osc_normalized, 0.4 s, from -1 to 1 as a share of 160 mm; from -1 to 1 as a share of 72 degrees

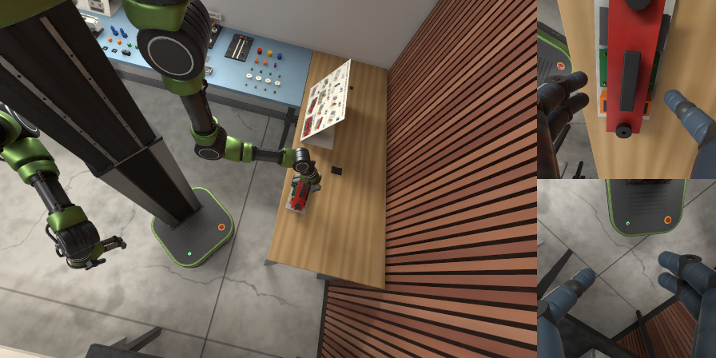R 116 -259 166, -4 16 -99, -3 99 16, 62, tips 0 -40 145, 12 39 146, -12 39 146. L 396 503 92, 0 0 -100, 89 46 0, 76, tips 0 47 146, 12 -46 147, -12 -45 147. Base. Camera 493 36 1069, -22 34 -91, 68 73 11

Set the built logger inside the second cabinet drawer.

[0.000, 0.000, 0.000, 0.000, 0.000, 0.000, 0.01, 0.000, 0.000, 0.000, 0.000, 0.000, 0.000, 0.000, 0.000, 0.000, -0.022, 0.064, -0.191, -0.001, 0.001, 0.006, -0.20, 0.000, 0.000, 0.000, 0.000, 0.000, 0.000, 0.000, 0.000, 0.000, 0.000, 0.000, 0.000]
